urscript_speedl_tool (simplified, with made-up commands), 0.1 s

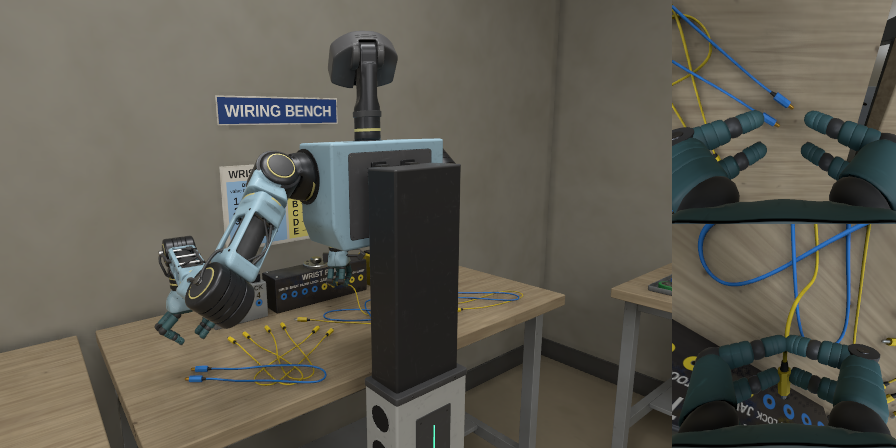R 2 501 1455, 6 100 -2, -29 0 -96, 0, tips 19 -4 109, 19 7 109, -19 12 107, -19 -11 107. L -360 471 1009, 5 100 -7, -83 0 -56, 34, tips 19 25 110, 19 -25 110, -19 -25 110, -19 25 109. Base. Camera 574, -1 19 98, 100 3 0

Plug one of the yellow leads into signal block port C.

right: speedl(in_tool([0.147, -0.208, 0.018, -0.01, -0.06, 0.55]), a=5)
right: rq_move(255)
right: set_thumb([0.000, 0.000, 0.000])
right: set_index([0.000, 0.000, 0.000])
right: set_middle([0.000, 0.000, 0.000])
right: set_ring([0.000, 0.000, 0.000])
left: speedl(in_tool([0.000, 0.000, 0.000, 0.00, 0.00, 0.00]), a=5)
left: rq_move(177)
left: set_thumb([0.000, 0.000, 0.000])
left: set_index([0.000, 0.000, 0.000])
left: set_middle([0.000, 0.000, 0.000])
left: set_ring([0.000, 0.000, 0.000])
set_base([0.000, 0.000, 0.00])
